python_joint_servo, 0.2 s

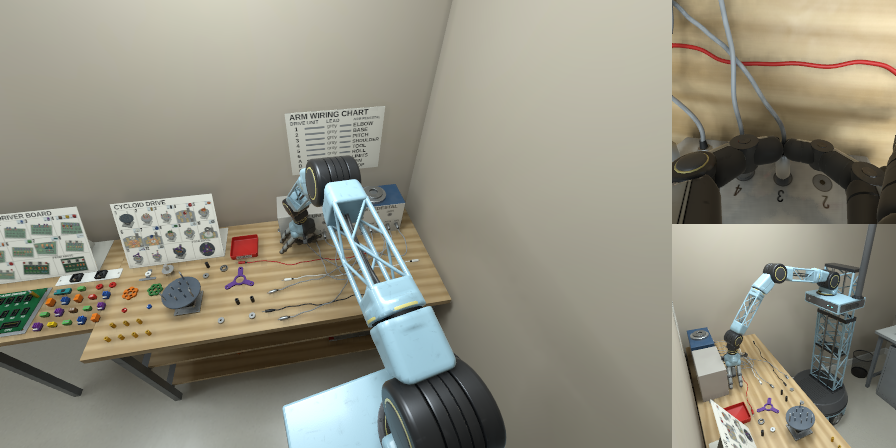R joints -1 74 7 67 -24 36 -61, 901 30 52, 10 -12 -99, 15 98 -10, 0, tips 0 -13 158, 30 120 161, 0 10 160, -30 117 163. Torso joints 721. Base. Camera 17 178 1075, 67 -22 -71, -31 -95 0
arm.servo_j([-0.010, 1.298, 0.121, 1.166, -0.413, 0.623, -1.057])
arm.gripper.move(0.000)
arm.move_thumb(0.000, -0.013, 0.158)
arm.move_index(0.030, 0.120, 0.161)
arm.move_middle(0.000, 0.010, 0.160)
arm.move_ring(-0.030, 0.117, 0.163)
torso.move(0.721)
base.move(0.000, 0.000, 0.000)

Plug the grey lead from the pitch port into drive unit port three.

arm.servo_j([-0.025, 1.284, 0.098, 1.197, -0.434, 0.553, -1.043])
arm.move_thumb(0.000, -0.010, 0.156)
arm.move_index(0.030, 0.121, 0.161)
arm.move_middle(0.000, 0.005, 0.157)
